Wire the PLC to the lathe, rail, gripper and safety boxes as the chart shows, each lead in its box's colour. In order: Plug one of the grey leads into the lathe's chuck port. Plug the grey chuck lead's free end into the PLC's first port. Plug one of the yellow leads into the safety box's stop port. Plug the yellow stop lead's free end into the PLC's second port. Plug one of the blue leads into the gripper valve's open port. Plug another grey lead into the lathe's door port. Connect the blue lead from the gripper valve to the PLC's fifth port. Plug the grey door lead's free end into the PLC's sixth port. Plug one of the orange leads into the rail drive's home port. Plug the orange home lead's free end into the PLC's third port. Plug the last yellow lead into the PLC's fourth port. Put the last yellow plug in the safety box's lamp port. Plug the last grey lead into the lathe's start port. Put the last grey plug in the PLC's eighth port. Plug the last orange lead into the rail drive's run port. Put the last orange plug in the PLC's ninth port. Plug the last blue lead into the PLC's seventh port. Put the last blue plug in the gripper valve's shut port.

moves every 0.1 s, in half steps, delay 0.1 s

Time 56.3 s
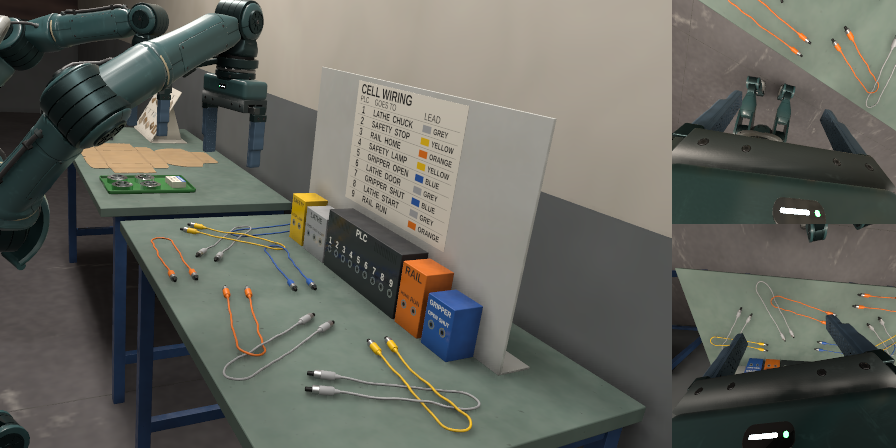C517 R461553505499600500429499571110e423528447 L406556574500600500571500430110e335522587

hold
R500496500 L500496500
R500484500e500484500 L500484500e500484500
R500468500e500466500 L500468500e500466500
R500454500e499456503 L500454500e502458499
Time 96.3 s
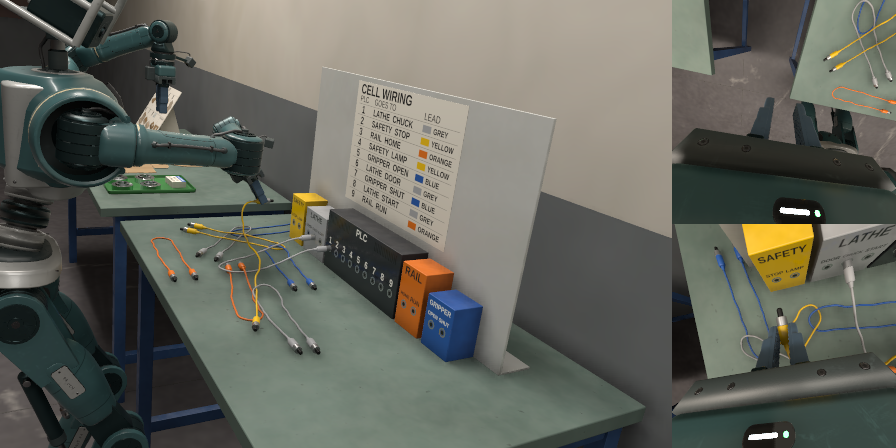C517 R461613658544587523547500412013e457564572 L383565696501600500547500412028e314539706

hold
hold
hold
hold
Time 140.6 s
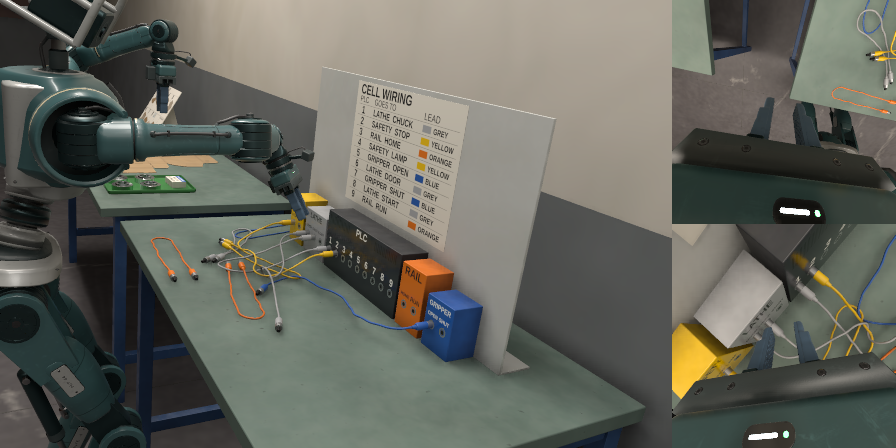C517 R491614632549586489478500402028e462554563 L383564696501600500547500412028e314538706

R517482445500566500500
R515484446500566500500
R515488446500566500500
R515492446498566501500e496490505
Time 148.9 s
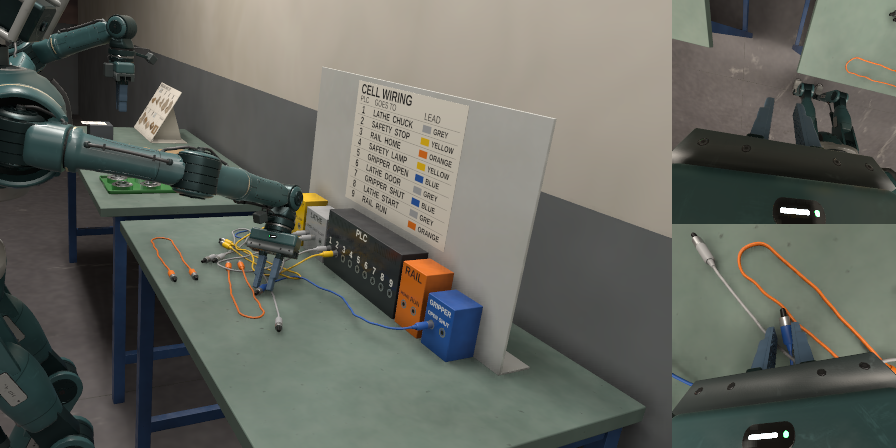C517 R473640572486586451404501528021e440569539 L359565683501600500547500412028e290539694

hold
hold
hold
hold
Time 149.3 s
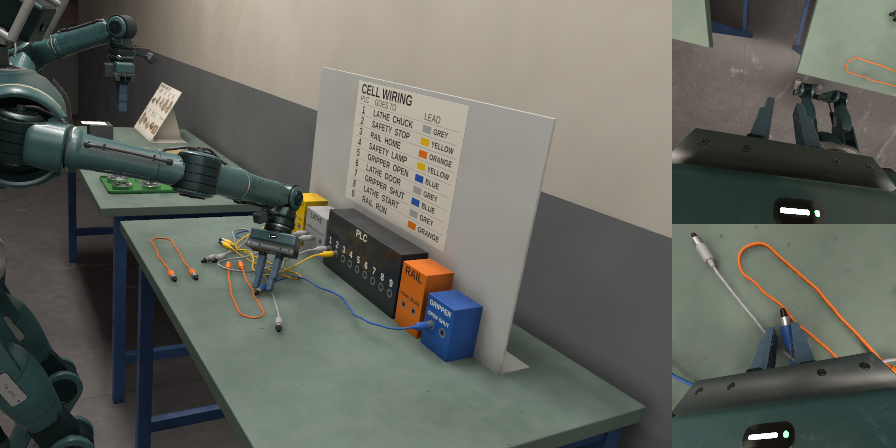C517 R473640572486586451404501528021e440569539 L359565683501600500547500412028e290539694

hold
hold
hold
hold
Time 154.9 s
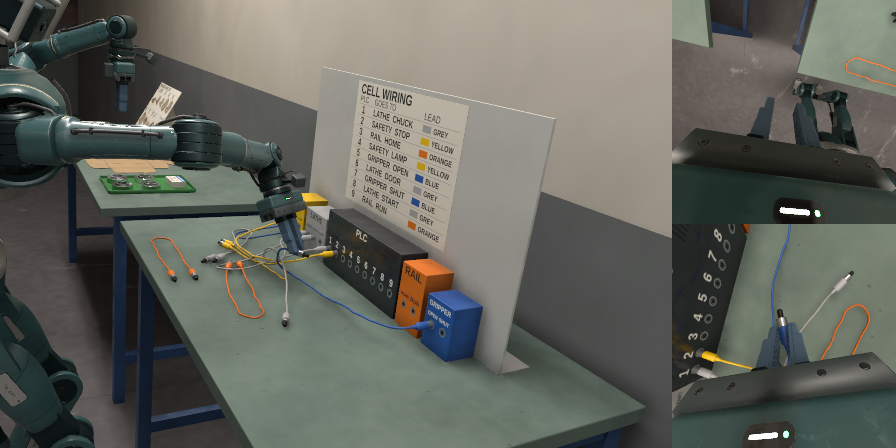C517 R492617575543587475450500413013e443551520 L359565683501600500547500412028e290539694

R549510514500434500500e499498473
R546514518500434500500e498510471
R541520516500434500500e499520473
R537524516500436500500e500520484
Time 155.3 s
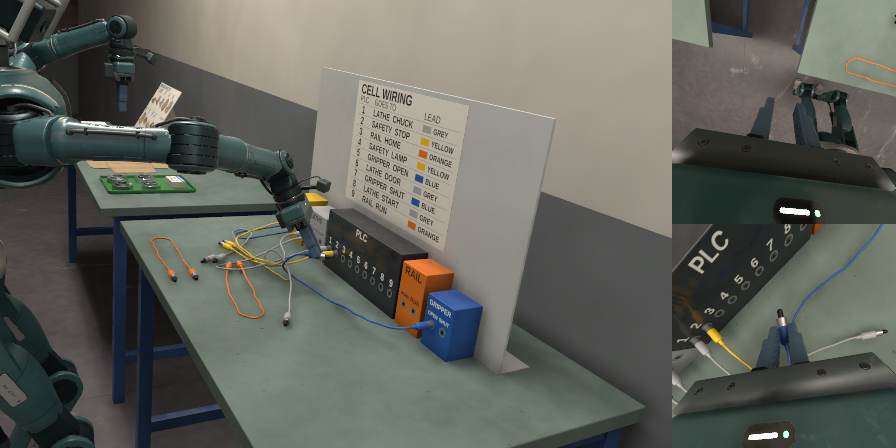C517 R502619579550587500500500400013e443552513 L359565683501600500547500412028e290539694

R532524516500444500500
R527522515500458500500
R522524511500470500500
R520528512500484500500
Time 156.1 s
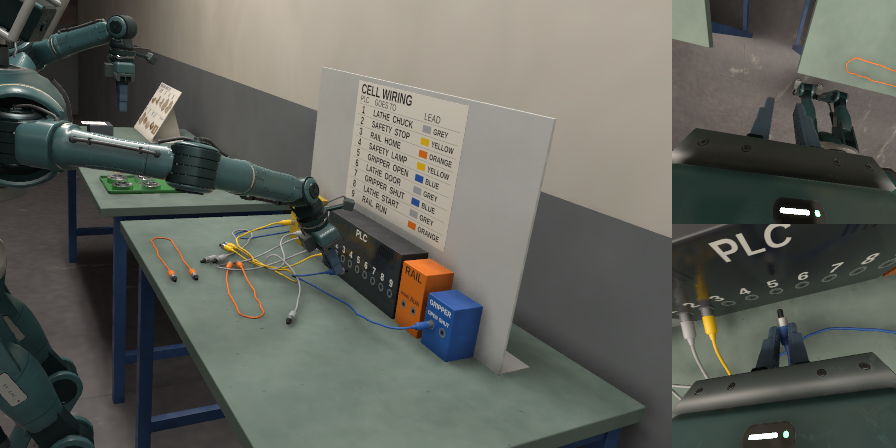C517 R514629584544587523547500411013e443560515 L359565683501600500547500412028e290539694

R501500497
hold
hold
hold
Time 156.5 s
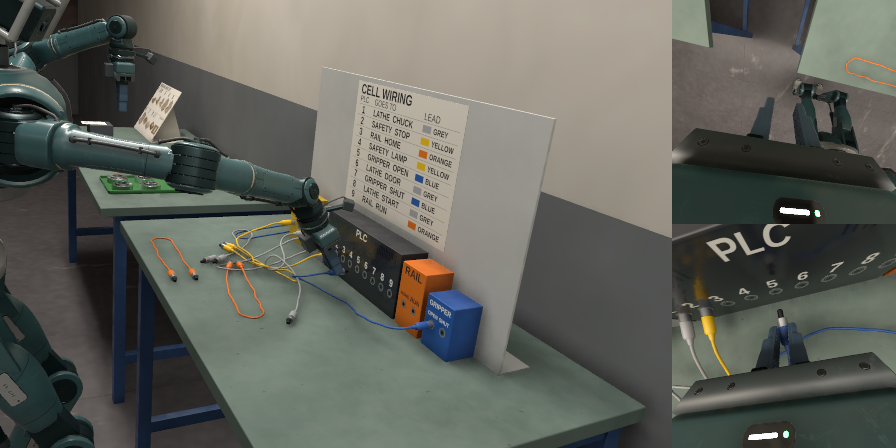C517 R514629584544587523546500411013e443561515 L359565683501600500547500412028e290539694

R513500507
R526500513500502500500
R524500514
R517500509502502499500
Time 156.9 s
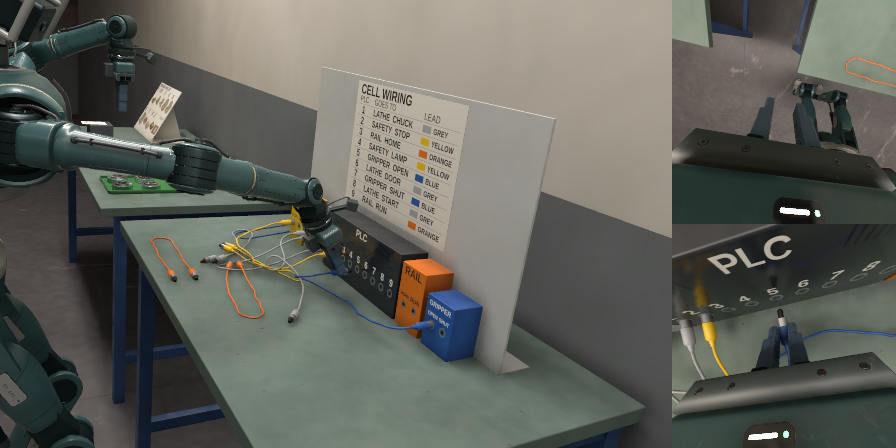C517 R516630585544587523546500411013e443562519 L359565683501600500547500412028e290539694

R515500506
R513500507
R507500505
hold
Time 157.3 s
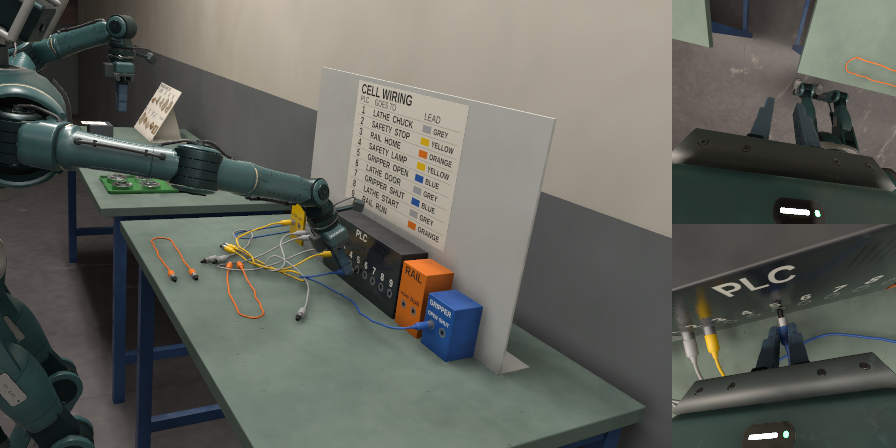C517 R519630587544587523545500411013e443563523 L359565683501600500547500412028e290539694

hold
R500500500
R495498498
R494496497
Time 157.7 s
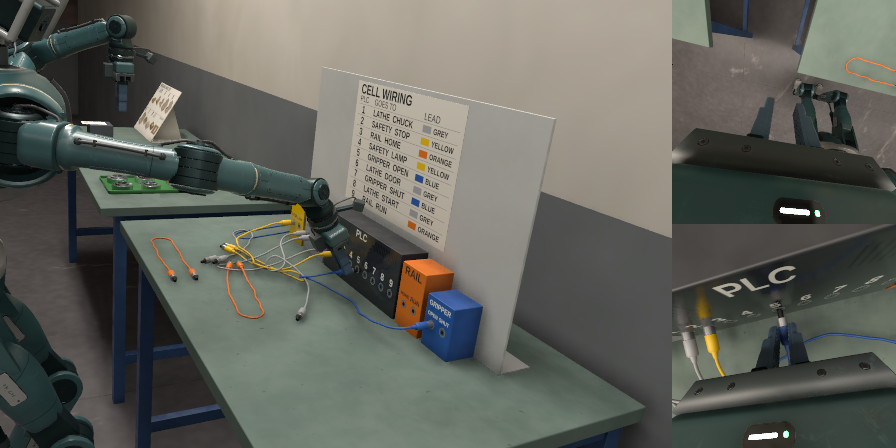C517 R519630587544587522545500411013e443563523 L359565683501600500547500412028e290539694

hold
R500498500
R504498503
R507498505
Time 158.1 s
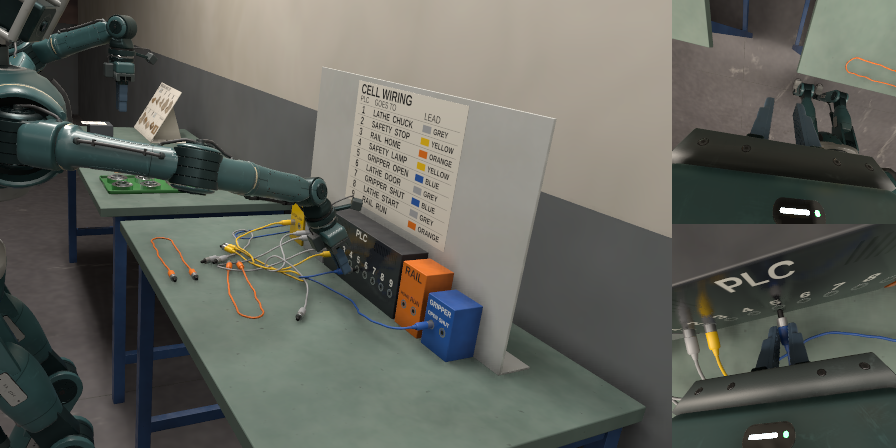C517 R518629586545586523545500411013e443562521 L359565683501600500547500412028e290539694

R510500506
hold
hold
hold
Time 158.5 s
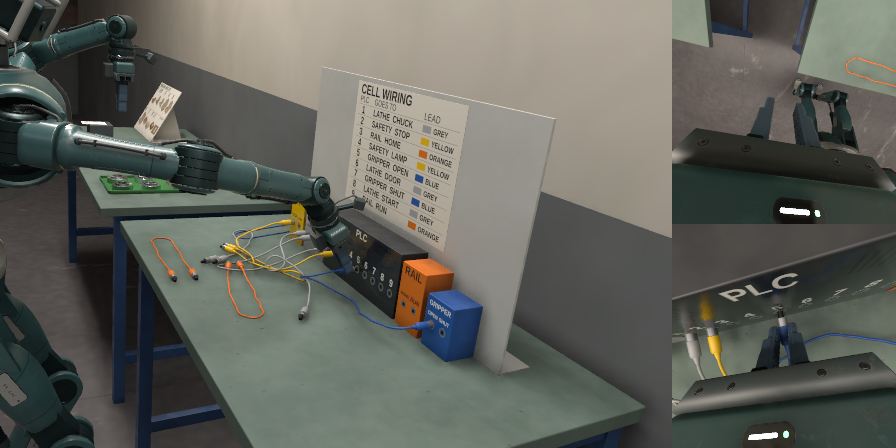C517 R520629587544587523545500411013e443563523 L359565683501600500547500412028e290539694

R509500504
R516500507
R519500510
R518500508
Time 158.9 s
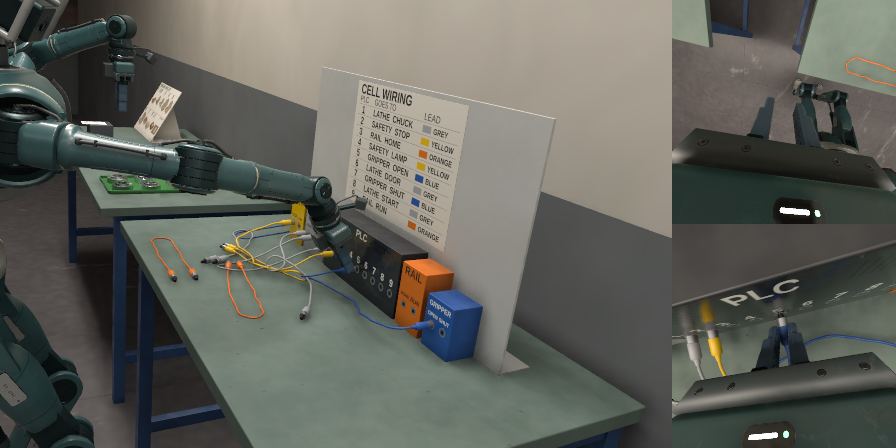C517 R520629588544587522545500411013e443563525 L359565683501600500547500412028e290539694

R518502508
hold
hold
hold
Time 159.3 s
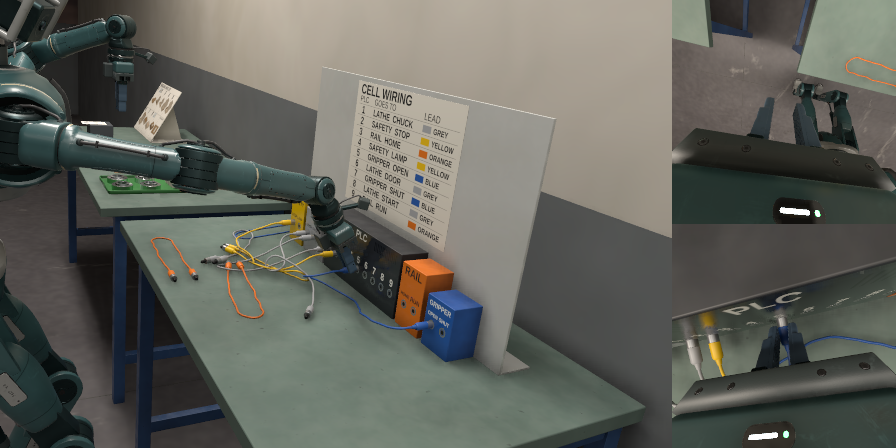C517 R522629588544587522545500411013e443564528 L358564683501600500547500412028e290539694

R504500500
R498500497
R496500497
hold
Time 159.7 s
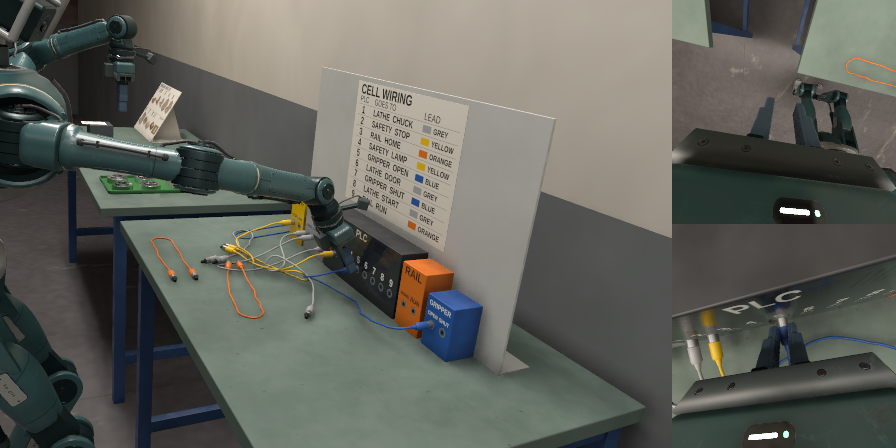C517 R522629588545587523545500411013e443564526 L359565683501600500547500412028e290539694

hold
R500498500500500500500
hold
hold
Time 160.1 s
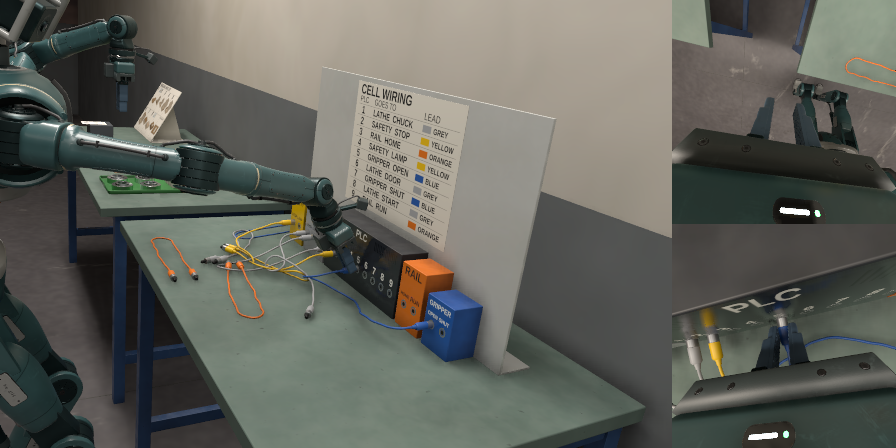C517 R522629588545586523545500411013e443564526 L359565683501600500547500412028e290539694

hold
R499500498500500500515
hold
hold
hold
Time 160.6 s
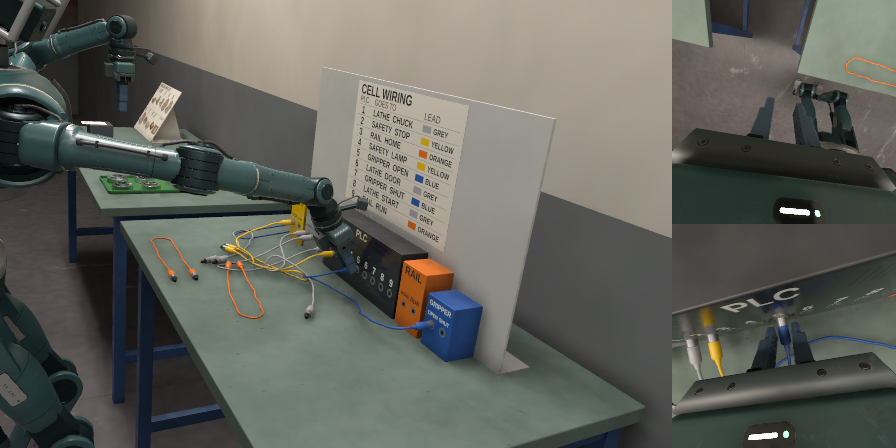C517 R522629588545586523545500411026e443564526 L359565683501600500547500412028e290539694

R500498500
R494482497500504500500
R488462491498508501500
R489458488500520500500
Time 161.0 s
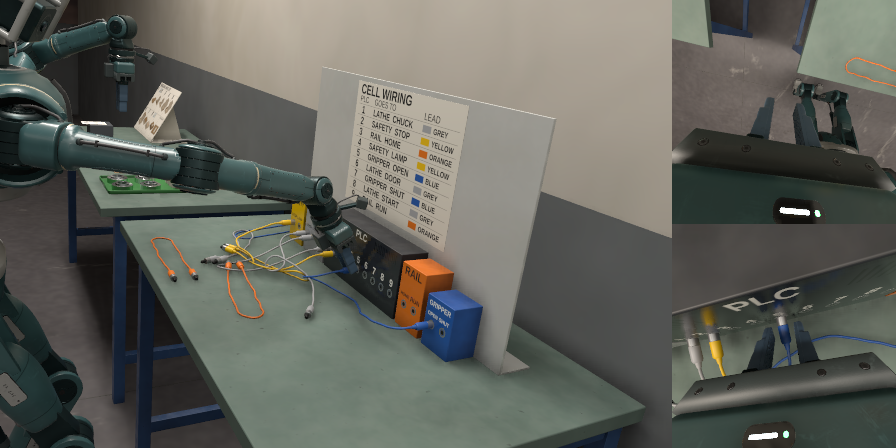C517 R521627588545586522544500410028e443562525 L359565683501600500547500412028e290539694

R489466488500536500500
R484470484500550500500
R475468480500558500500
R470468475500562500500
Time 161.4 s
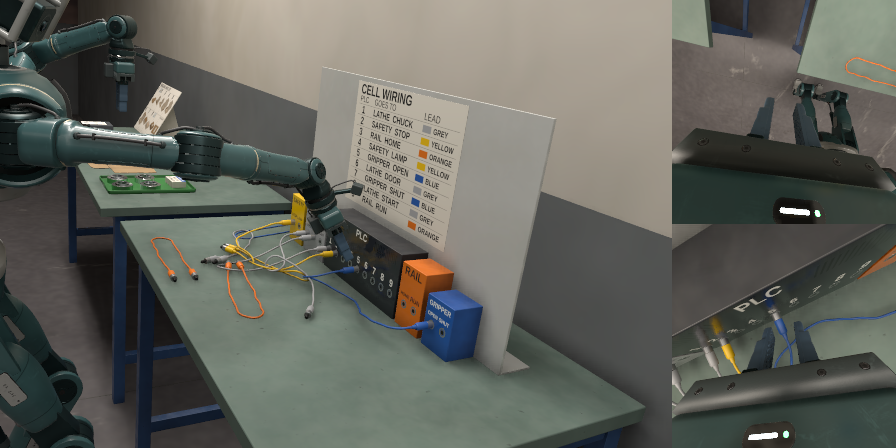C517 R518619585549586510520500402028e443556523 L359565683501600500547500412028e290539694

R468470472500564500500
R466476471500564500500
R461480471501564502500
R458482471501562502500
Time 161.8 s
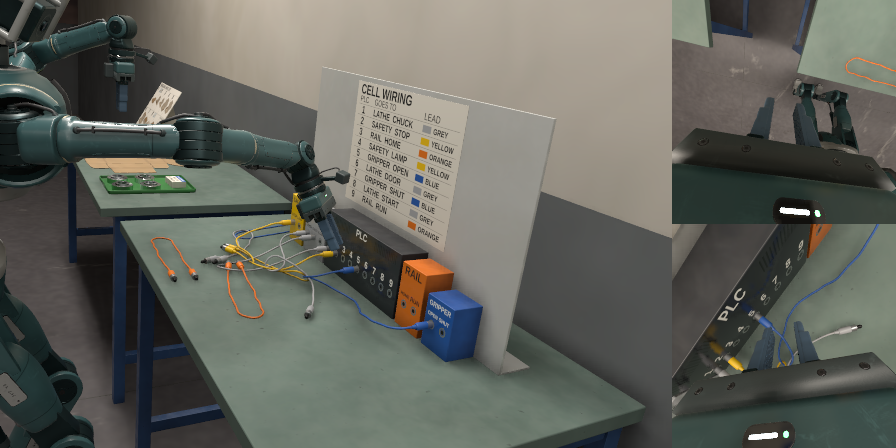C517 R511613579549586486472500404028e443551524 L359565683501600500547500412028e290539694

R458482471500562500500
R457488472500562500500
R454492471501564502500
R454498471499564503500e498496517
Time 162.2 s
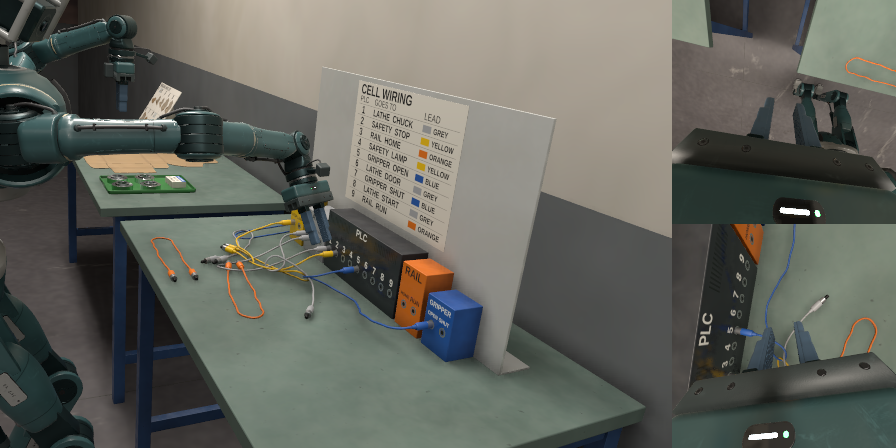C517 R502609572537586466431501427028e443549527 L359565683501600500547500412028e290539694

R454504471498562501500
R454508475500562500500
R454514475500562500500
R458520478500560500500
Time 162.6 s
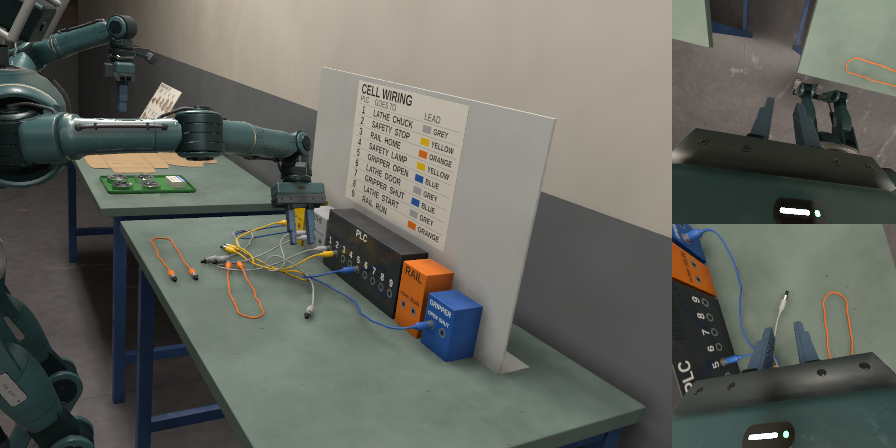C517 R492609566516587453405500468028e442549529 L359565683501600500547500412028e290539694

R464524481500556500500
R472522486500546500500
R478516489501534502500
R488508495501518502500
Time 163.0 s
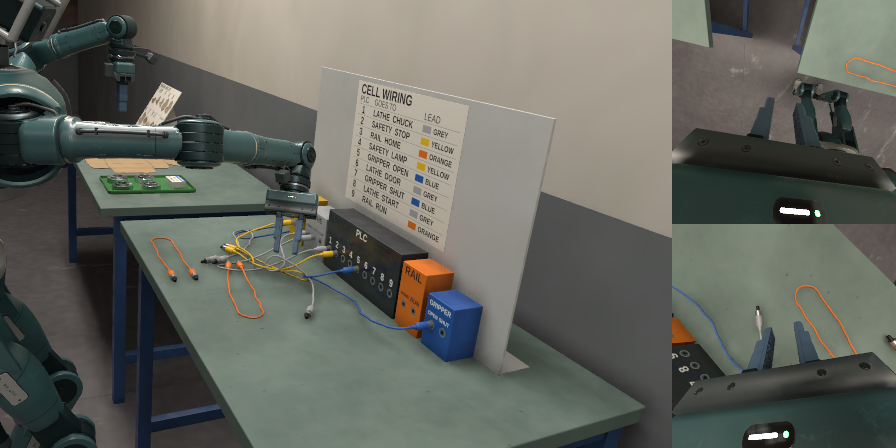C517 R483614561496587450400501509028e443553528 L359565683501600500547500412028e290539694

R497504499500506500500
R500502500
hold
hold
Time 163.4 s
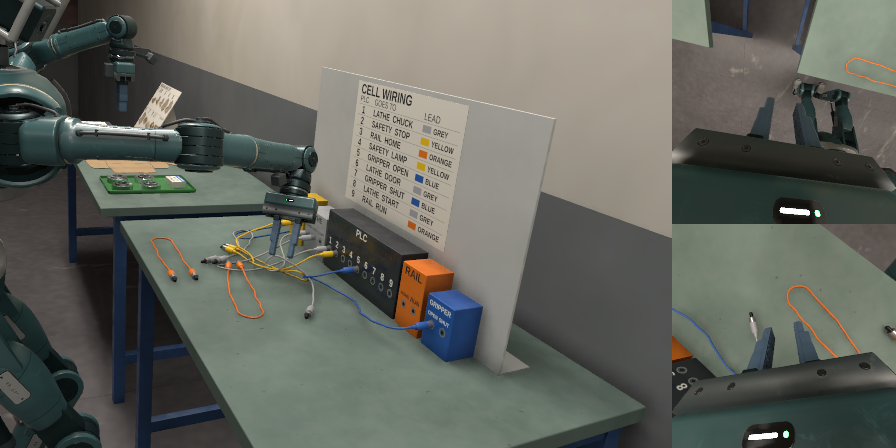C517 R482615561491587451402500518028e443554528 L359565683501600500547500412028e290539694

B507496500
B519489500
B531482500
B537479499
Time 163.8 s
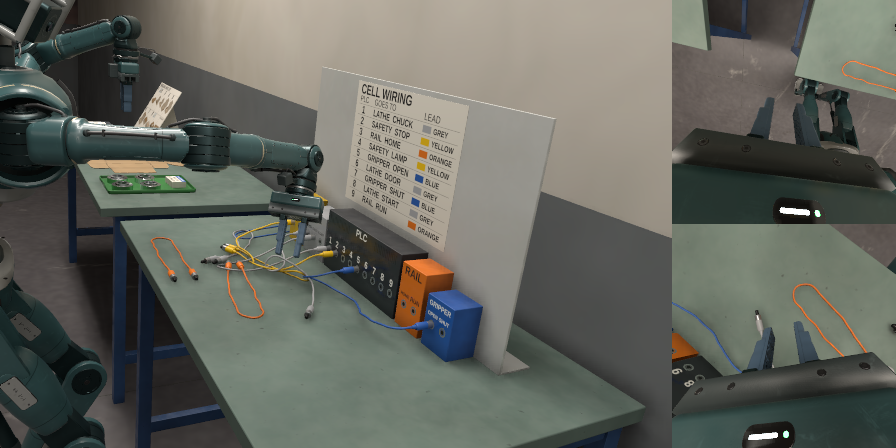C517 R488615561492587451402501518028e447554528 L364565683501600500547499412028e294539694

B534480499
B523487499
hold
hold
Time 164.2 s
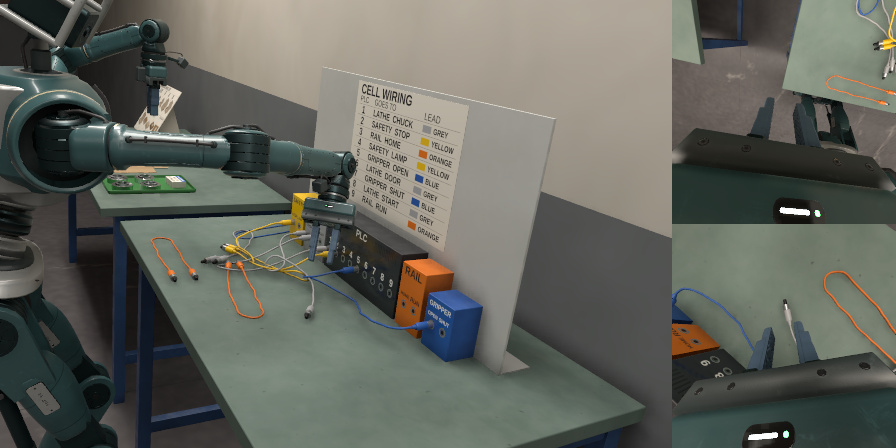C517 R503616559491587451402500518028e463554527 L381565682500600500547500412028e311539693

hold
hold
hold
hold
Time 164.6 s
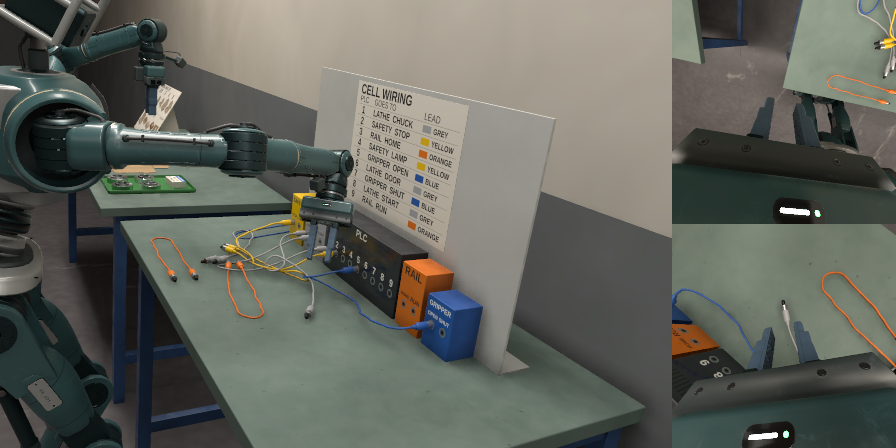C517 R502615560491587451402500518028e463554527 L379565683500600500547500412028e310539693

hold
R498526501
R499552503
R499554503
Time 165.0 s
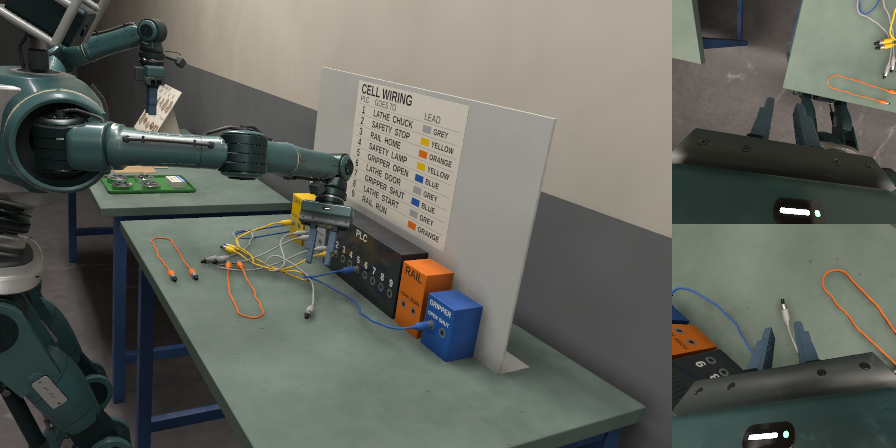C517 R502619560491587451402500518028e463555527 L379565683501600500547500412028e310539693

R499540503
R498522501
hold
hold
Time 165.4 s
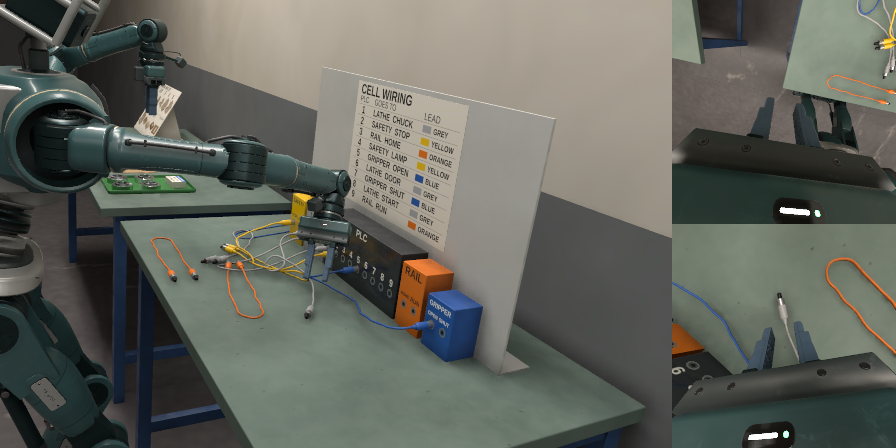C517 R502626560491587451402500518028e463559529 L379565683501600500547500412028e310539693

hold
hold
R498512485
R496528468500498500500
R495538462
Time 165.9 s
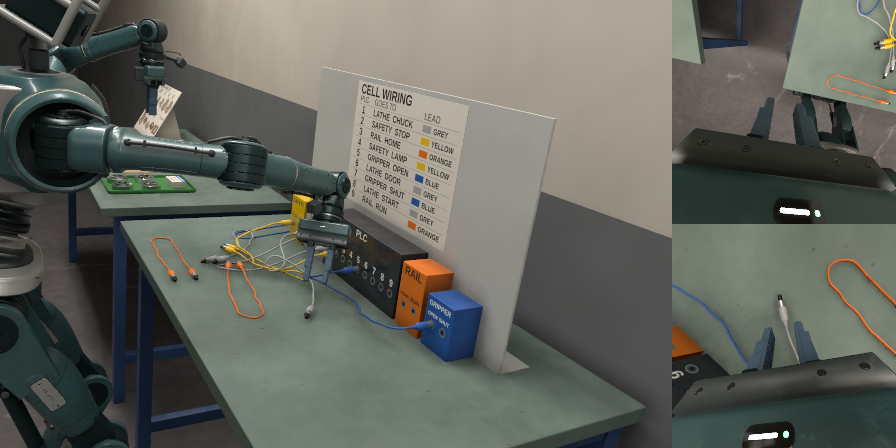C517 R501628558491587451402500518028e463560527 L379565683501600500547500412028e310539693

R495540466500498500500
R495540475
R496538481
R498532488
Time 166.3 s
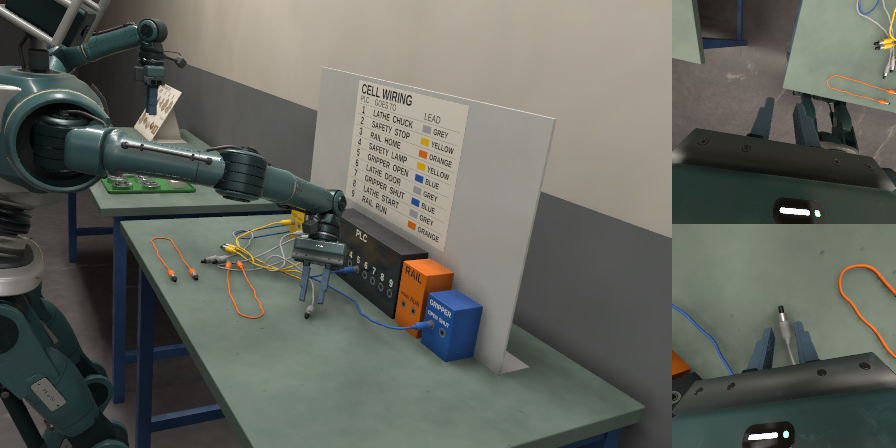C517 R500637551492587451401500516028e463563521 L379565683501600500547500412028e310539693

R499522494500498500500
R501512497
hold
hold
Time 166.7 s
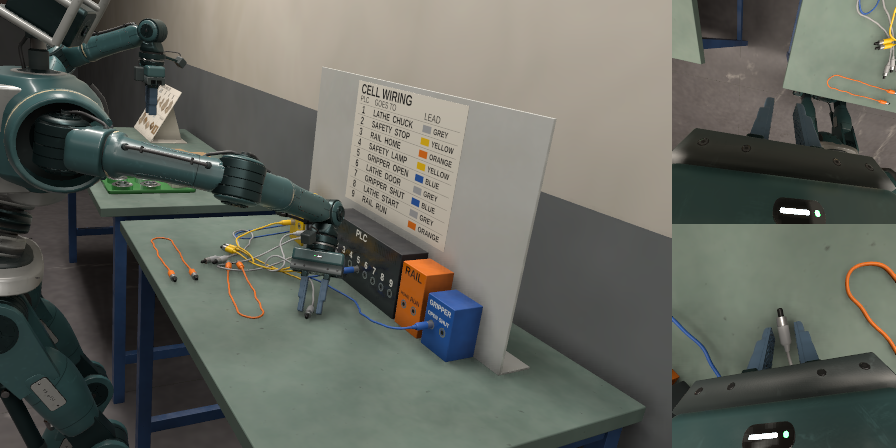C517 R500641550492587451401500516028e463565520 L379565683501600500547500412028e310539693

hold
hold
R500502500500500500472
hold
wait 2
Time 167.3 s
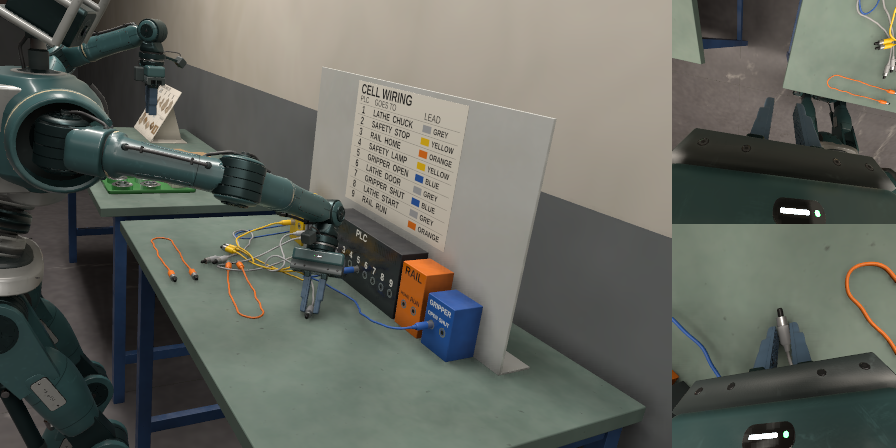C517 R500641550492587451401500516014e463565520 L379565683501600500547500412028e310539693

hold
hold
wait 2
R500482500500498500500
R502464499500492500500
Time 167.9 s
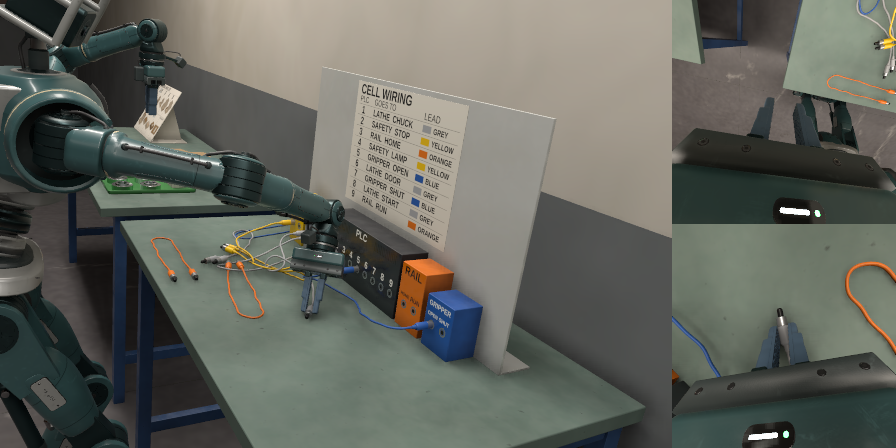C517 R500641550492587451401500515013e463565520 L379565683501600500547500412028e310539693

R504462500500476500500
R505470502500460500500
R507470505500448500500
R510466506498442501500
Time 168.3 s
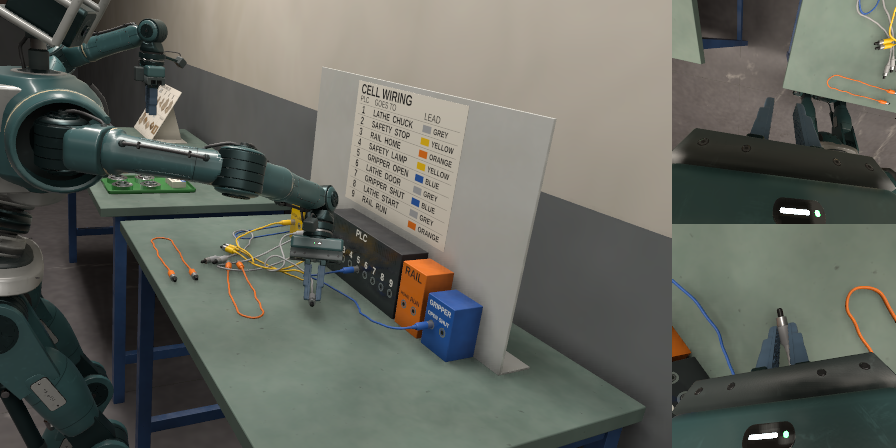C517 R501633550504587450400500492013e463560516 L379565683501600500547500412028e310539693

R511464508498438501500
R511466512500436500500
R511468516500436500500
R513470520500438500500e494472473
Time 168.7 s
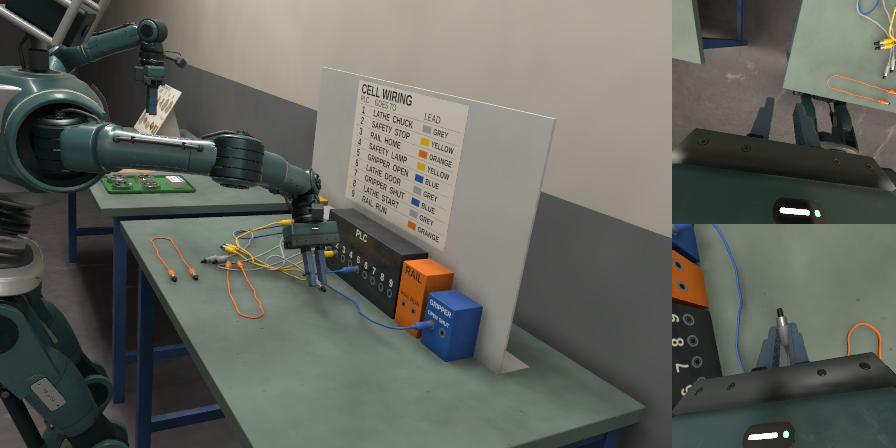C517 R503625552527587458415500447013e463554510 L379565683501600500547500412028e310539693

R515474526500436500500e495474478
R516480532500436500500
R516488537500436500500
R517496539500436500500
